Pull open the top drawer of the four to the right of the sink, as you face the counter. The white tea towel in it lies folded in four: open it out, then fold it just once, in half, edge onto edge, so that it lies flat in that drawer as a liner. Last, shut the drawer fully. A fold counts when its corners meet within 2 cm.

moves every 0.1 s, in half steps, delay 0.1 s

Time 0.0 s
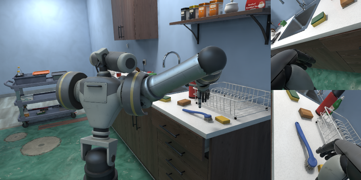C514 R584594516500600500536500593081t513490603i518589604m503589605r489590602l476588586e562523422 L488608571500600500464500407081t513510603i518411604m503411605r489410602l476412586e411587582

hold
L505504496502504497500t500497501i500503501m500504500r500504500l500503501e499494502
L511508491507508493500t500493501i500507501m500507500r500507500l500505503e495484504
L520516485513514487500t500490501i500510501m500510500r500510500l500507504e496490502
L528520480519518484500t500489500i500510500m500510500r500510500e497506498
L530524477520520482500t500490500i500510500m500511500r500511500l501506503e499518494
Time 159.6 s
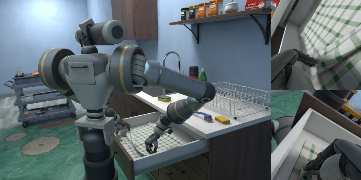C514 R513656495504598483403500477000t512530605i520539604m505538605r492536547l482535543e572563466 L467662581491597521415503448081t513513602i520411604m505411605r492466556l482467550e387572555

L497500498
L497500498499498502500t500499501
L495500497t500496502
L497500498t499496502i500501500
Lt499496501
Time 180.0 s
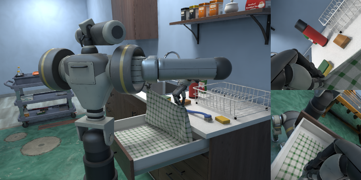C514 R558595517517598499403517480000t513531605i521539605m505538605r492536547l482535543e580535450 L518590603513595529415526454000t513466605i520461605m506459606r491464547l482465542e417534567

hold
hold
hold
hold
hold
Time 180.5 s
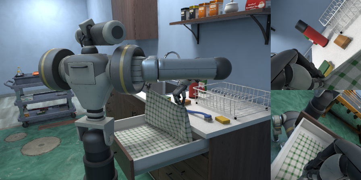C514 R558595517517598499403517480000t513531605i521539605m505538605r492536547l482535543e580535450 L518590603513595529415526454000t513466605i520461605m506459606r491464547l482465542e417534567

hold
hold
hold
hold
hold
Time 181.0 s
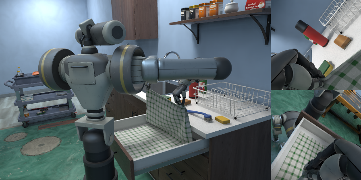C514 R558595517517598499403517480000t513531605i521539605m505538605r492536547l482535543e580535450 L518590603513595529415526454000t513466605i520461605m506459606r491464547l482465542e417534567

hold
hold
hold
hold
hold
hold
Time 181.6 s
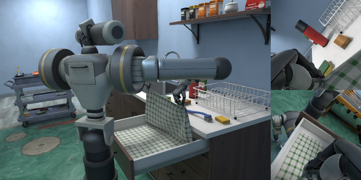C514 R558595517517598499403517480000t513531605i521539605m505538605r492536547l482535543e580535450 L518590603513595529415526454000t513466605i520461605m506459606r491464547l482465542e417534567

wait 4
R484518499497500501500 L478518497499498504500
R463534501494500501500 L460534487498496506500
R453544497494500501500e499508519 L449546482497496508500
R451550490496498502500 L447550478494498508500
R451554483497498505500 L448554474494498508500
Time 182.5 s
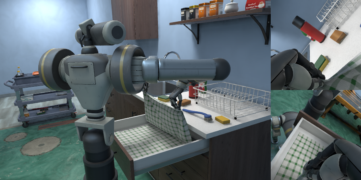C514 R550602517517599496403515479000t513531605i521539604m505538605r492536547l482535543e580537453 L509597600509596527415521452000t512466605i520461605m506459606r491464547l482465542e410537568

R449558479497498505500 L448556477496498509500
R450556480495498504500 L449558479494498508500e471518497
R452556482496498502500 L451558479494498508500e471516497
R455554481498498503500 L453556480495498507500e473520496
R456554479497498505500 L454556478495498507500e472524495
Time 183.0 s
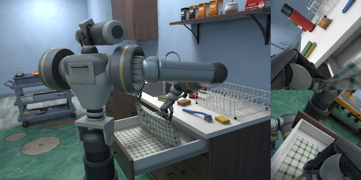C514 R536618511513599492403511477000t513531605i521539604m505538605r492536547l482535543e579543457 L495612593501597523415513449000t512466605i520461605m506459606r491464547l482465542e401543567

R458552483497498505500 L455554481497498508500
R459554482496498502500 L456556482497498508500
R461552483496500502500 L459554482495500507500
R461552483497500505500 L459554482495500507500
R461552483497498505500 L459554482495498507500
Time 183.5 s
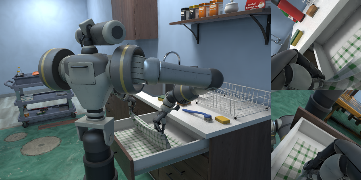C514 R525632507510599489403507475000t513531605i521539604m505538605r492536547l482535543e577551462 L483627588494598519415505448000t512466605i520461605m506459606r491464547l482465542e394550565

R462552481498498503500e489526524 L461554483495498507500
R463552484498498503500 L460554484497498505500
R464550485498500503500 L460554484497498505500e485522490
R467544485496500502500 L466546486497498505500e488516492
R475534487 L474536489e490514493
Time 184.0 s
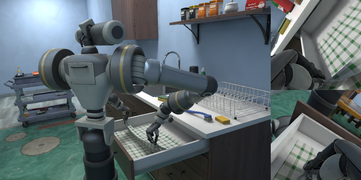C514 R514646502507599486403503474000t513531605i521539604m505538605r492536547l482535543e573559468 L472642584489598516416499446000t512466605i520461605m506459606r491464547l482465542e390557562

R486518493499500502500 L484522491499500502500e493510495
R495506497
hold
hold
hold
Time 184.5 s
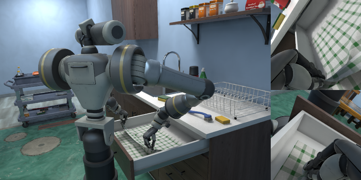C514 R512650501506599485403502474000t513531605i521539604m505538605r492536547l482535543e572561469 L469646582488598515416498446000t512466605i520461605m506459606r491464547l482465542e389558562

hold
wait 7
R489508495499498502500 L488512497501500503500
R478518490499496502500 L478522492498498506500
R473522486497496501500 L474528489498498506500
R473520486 L474526489499500504500
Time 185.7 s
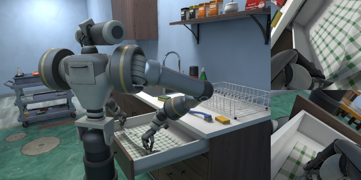C514 R508653499506599484404501472000t513531605i521539604m505538605r492536547l482535543e570563471 L466649581485598514416495446000t512466605i520461605m506459607r491464547l482465542e388560561

R476518486499498502500 L477526491499500504500
R479516488 L480524494499498504500
R484516491500498500500 L483520496499498504500
R487514494 L485518497
R490514493 L488518497499500502500
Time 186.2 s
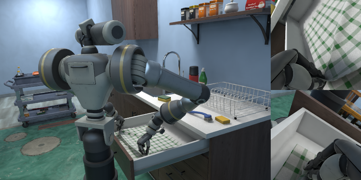C514 R503657496505599484404500470000t513531605i521539604m505538605r492536547l482535543e568567473 L461655579481597513417491445000t512466605i520461605m506458607r491464547l482465542e386562559

R492512494 L492516497499500502500
R495506497 L496508499
hold
hold
hold
hold
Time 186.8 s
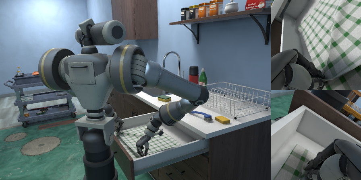C514 R501659496505599484404500470000t513531605i521539604m505538605r492536547l482535543e567568473 L459658578481597513417490445000t512466605i520461605m506458607r491464547l482465542e386564559

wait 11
Rt504530486i494489495m498489493r499500501 Lt504471485i495512494m498514491l500500501
R499500497t502515494i499501500m500501498r500499503l500500501 Lt502487494i499500499m499501496r500500501
Rt500495498i499515501m500518501r500498507l501498505 Lt500509499i501485501m500486498r500501504l501501504
Rt500486500i499521501m500521501r500499505l501497505 Lt500519500i500478501m500482500r500502508l501503505
Rt499483500i499518500m500521500l500499505 Lt500522500i500482500m500481500l501502505
Rt499489501i499511500m500510500r500500502l500500503 Lt500513500i499488499m500490500
